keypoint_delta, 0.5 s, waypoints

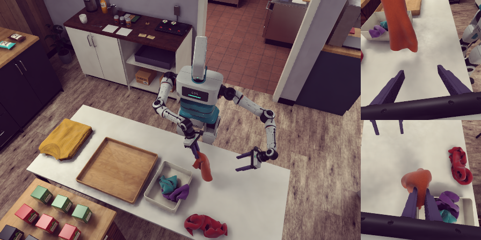R 110 1448 888, 30 90 -32, -53 -13 -84, 17. L 399 1553 885, -69 71 14, 20 0 98, 90. Base. Camera 1721, 0 77 64, 100 1 0

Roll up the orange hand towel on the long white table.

R503529530506497508517502518 L500500500 B500500500
